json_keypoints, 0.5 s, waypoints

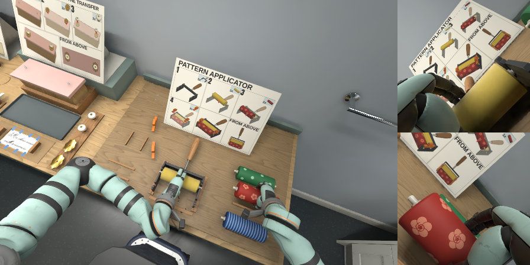R 502 -260 113, 0 0 -100, 100 5 0, 50, tips 14 8 105, 18 70 105, 3 71 105. L 458 20 49, 50 5 -87, -86 -5 -50, 49, tips 13 -7 104, 18 -69 106, 4 -69 105. Base. Camera 275 -51 793, 48 11 -87, 39 -91 11
{"right": {"points": [502.2, -259.4, 233.0, 467.4, -261.6, 113.0, 537.3, -257.8, 113.1], "thumb": [13.5, 8.2, 104.6], "index": [17.5, 70.5, 105.4], "middle": [3.3, 71.1, 105.3]}, "left": {"points": [398.3, 13.8, 152.5, 428.0, 18.6, 31.3, 488.1, 21.9, 66.0], "thumb": [13.4, -7.3, 104.4], "index": [18.3, -69.4, 105.5], "middle": [3.8, -69.4, 105.2]}, "base": [0.0, 0.0, 0.000]}

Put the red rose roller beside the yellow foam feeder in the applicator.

{"right": {"points": [502.0, -258.4, 234.0, 474.4, -260.4, 113.9, 529.9, -257.3, 114.0], "thumb": [14.8, 35.8, 98.9], "index": [17.1, 52.5, 102.6], "middle": [3.5, 62.1, 103.4]}, "left": {"points": [395.2, 13.2, 161.2, 421.7, 17.7, 38.1, 488.2, 21.1, 76.5], "thumb": [12.7, -3.8, 104.4], "index": [18.3, -74.4, 105.5], "middle": [3.8, -74.5, 105.2]}}
